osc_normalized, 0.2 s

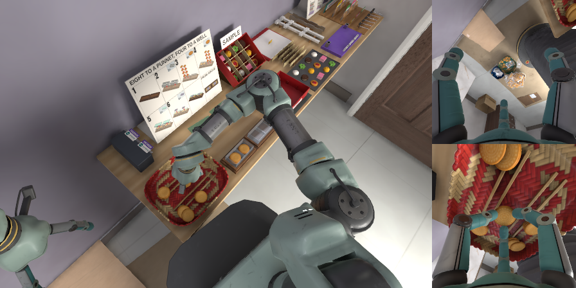R 429 -65 54, 13 2 -99, -98 -17 -13, 31, tips 0 -21 145, 22 12 145, -21 12 145. L 378 304 294, 0 0 -100, 0 -100 0, 142, tips 0 82 147, 71 -41 147, -71 -41 147. Base. Camera 109 100 873, 38 -37 -85, -63 -77 5

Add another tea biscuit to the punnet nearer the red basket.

[-0.002, -0.038, 0.042, 0.000, 0.000, 0.000, 0.77, 0.000, 0.000, 0.000, 0.000, 0.000, 0.000, 0.000, 0.000, 0.000, 0.000, 0.000, 0.000, 0.000, 0.000, 0.000, -1.00, 0.000, 0.000, 0.000, 0.000, 0.000, 0.000, 0.000, 0.000, 0.000, 0.000, 0.000, 0.000]
